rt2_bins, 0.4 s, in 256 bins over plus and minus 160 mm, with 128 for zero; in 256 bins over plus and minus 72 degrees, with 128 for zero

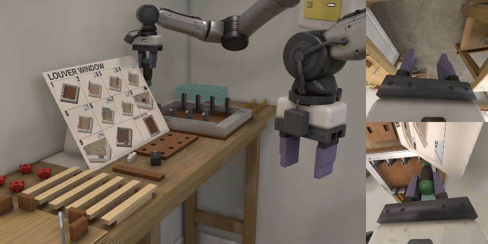R 500 -498 230, 2 2 -100, 88 -48 1, 29. L 266 401 200, 0 1 -100, -58 82 0, 52. Base. Camera 527 1003 453, -10 -95 -28, -99 10 0

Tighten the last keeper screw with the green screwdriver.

0 127 128 128 128 128 120 202 128 128 128 128 128 128 115 128 128 128
